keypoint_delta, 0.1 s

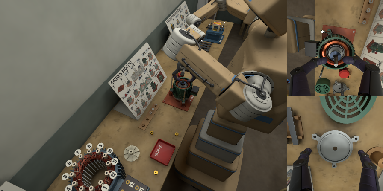R 270 819 1041, 0 100 0, -49 0 -87, 126, tips 0 -73 147, 0 72 147. L 174 707 701, 0 100 0, -94 0 33, 36, tips 0 27 130, 0 -26 130. Base. Camera 862, -7 76 65, 100 9 0

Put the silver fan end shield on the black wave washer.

R500500500498500496503500504t500503501i500496501 L496471496501500501501500501t500500500i500500500 B500500500
